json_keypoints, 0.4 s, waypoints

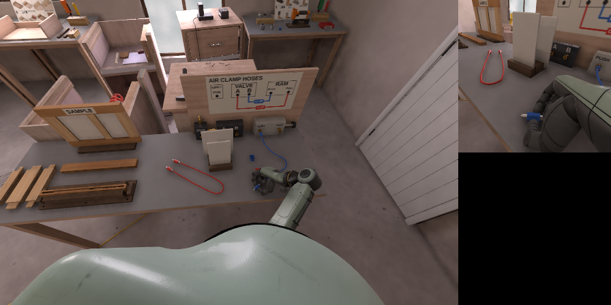R 500 103 799, -38 30 -88, 57 82 3, 5, tips 23 37 128, 24 71 131, 8 52 89, -14 48 79. Base. Head 28 53. Camera 94 35 1601, 53 28 -80, 47 -88 0
{"arm": {"points": [544.9, 67.1, 903.7, 492.3, 92.9, 798.2, 507.0, 113.8, 799.0], "thumb": [23.1, 37.0, 128.5], "index": [24.3, 71.1, 131.3], "middle": [8.3, 52.1, 89.1], "ring": [-13.5, 48.5, 79.4]}, "base": [0.0, 0.0, 0.000], "head": [0.495, 0.930]}

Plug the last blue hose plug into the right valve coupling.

{"arm": {"points": [544.7, 67.4, 901.6, 493.6, 95.8, 796.3, 505.1, 112.1, 797.0], "thumb": [25.2, 61.1, 116.3], "index": [29.4, 47.8, 116.5], "middle": [8.3, 52.1, 85.1], "ring": [-13.5, 48.5, 75.4]}}
